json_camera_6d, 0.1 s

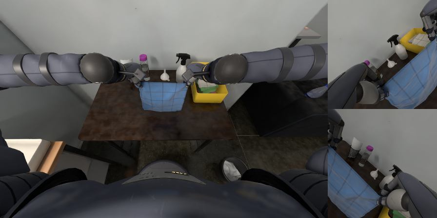R 103 -111 487, -13 41 90, -23 -90 37, 0, tips 14 42 126, 22 50 126, 4 49 126, -13 47 121, -27 49 109. L -101 -112 487, 13 41 90, -25 89 -37, 0, tips 15 -40 125, 22 -52 126, 4 -49 125, -13 -47 122, -28 -49 110. Base. Head 0 57. Camera 1299, 0 -54 -84
{"right": {"position": [0.103, -0.111, 0.487], "rotation": [-0.963, 0.165, -0.211, -0.235, -0.899, 0.370], "gripper": 0.000, "thumb": [0.014, 0.042, 0.126], "index": [0.022, 0.050, 0.126], "middle": [0.004, 0.049, 0.126], "ring": [-0.013, 0.047, 0.121], "little": [-0.027, 0.049, 0.109]}, "left": {"position": [-0.101, -0.112, 0.487], "rotation": [0.961, 0.175, -0.215, -0.247, 0.894, -0.374], "gripper": 0.000, "thumb": [0.015, -0.040, 0.125], "index": [0.022, -0.052, 0.126], "middle": [0.004, -0.049, 0.125], "ring": [-0.013, -0.047, 0.122], "little": [-0.028, -0.049, 0.110]}, "base": [0.000, 0.000, 0.000], "head": [0.002, 1.001]}

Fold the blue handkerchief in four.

{"right": {"position": [0.103, -0.111, 0.487], "rotation": [-0.963, 0.165, -0.211, -0.235, -0.899, 0.370], "gripper": 0.000, "thumb": [0.017, 0.060, 0.120], "index": [0.020, 0.040, 0.122], "middle": [0.005, 0.044, 0.124], "ring": [-0.013, 0.047, 0.121], "little": [-0.027, 0.049, 0.109]}, "left": {"position": [-0.102, -0.112, 0.487], "rotation": [0.961, 0.175, -0.216, -0.247, 0.894, -0.374], "gripper": 0.000, "thumb": [0.016, -0.057, 0.120], "index": [0.020, -0.042, 0.122], "middle": [0.005, -0.046, 0.124], "ring": [-0.013, -0.047, 0.122], "little": [-0.028, -0.049, 0.110]}, "base": [0.000, 0.000, 0.000], "head": [0.001, 1.001]}
